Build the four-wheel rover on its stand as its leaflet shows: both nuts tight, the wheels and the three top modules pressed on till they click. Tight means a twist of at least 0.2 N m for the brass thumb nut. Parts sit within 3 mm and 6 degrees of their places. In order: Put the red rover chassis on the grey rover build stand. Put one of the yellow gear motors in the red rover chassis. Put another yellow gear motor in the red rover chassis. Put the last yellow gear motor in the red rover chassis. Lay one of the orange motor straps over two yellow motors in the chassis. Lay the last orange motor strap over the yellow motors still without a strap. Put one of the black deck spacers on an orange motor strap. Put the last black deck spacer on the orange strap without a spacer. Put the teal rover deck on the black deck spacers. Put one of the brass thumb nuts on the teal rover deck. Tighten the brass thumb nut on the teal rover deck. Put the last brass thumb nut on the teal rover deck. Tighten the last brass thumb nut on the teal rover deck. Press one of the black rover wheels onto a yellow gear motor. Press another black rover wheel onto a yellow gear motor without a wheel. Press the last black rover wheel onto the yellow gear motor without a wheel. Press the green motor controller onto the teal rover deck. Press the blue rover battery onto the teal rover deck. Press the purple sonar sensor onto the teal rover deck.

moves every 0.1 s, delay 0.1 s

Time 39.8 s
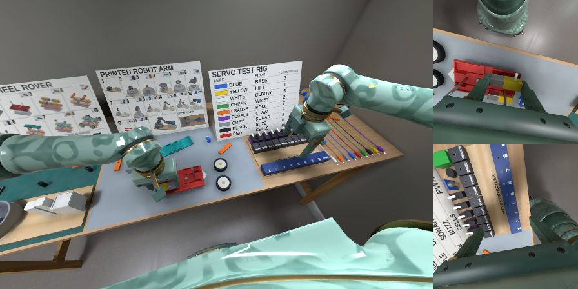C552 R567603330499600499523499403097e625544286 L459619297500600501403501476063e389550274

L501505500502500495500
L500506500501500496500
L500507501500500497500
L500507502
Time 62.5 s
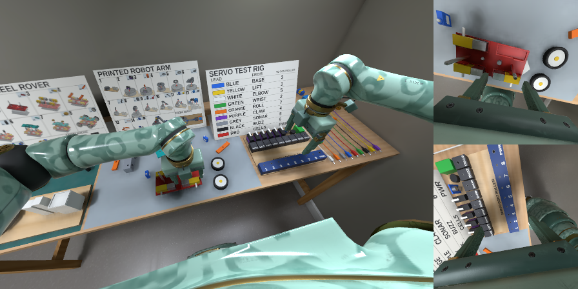C552 R567593330499600500523500403097e625542286 L474614303501600500597499525073e405560283

R498429500 L468485494
R499430501 L452491492
R499446500 L443492489
R499466499 L440491488
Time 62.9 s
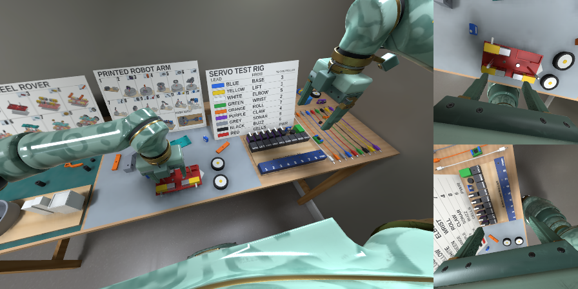C552 R567566330499600500523500403097e623534289 L456609300502600500597498525073e390555273

R500484499 L439491488
L439492488
L438493488
L438493487
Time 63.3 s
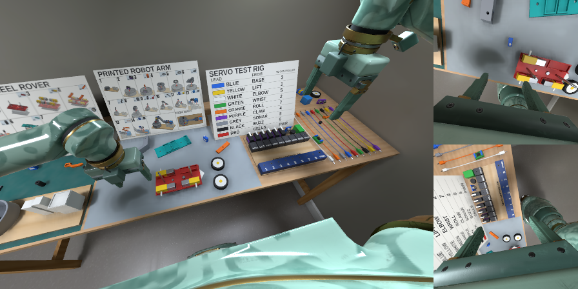C552 R567562330499600499523500403097e622533290 L430606295502600500597498525073e372550252

L437493487499500500500
L437493488
L439493489
L444494489
